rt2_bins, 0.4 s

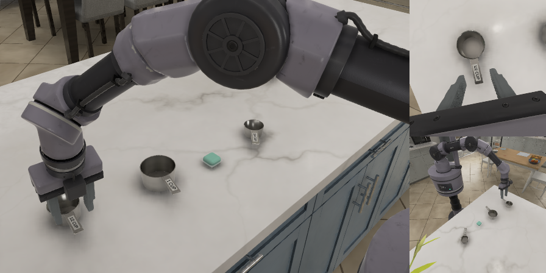R 296 606 84, 21 15 -97, 59 -81 0, 51. Camera -240 351 642, 82 1 -58, 2 -100 1

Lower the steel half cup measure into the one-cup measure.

0 130 129 123 128 128 128 138
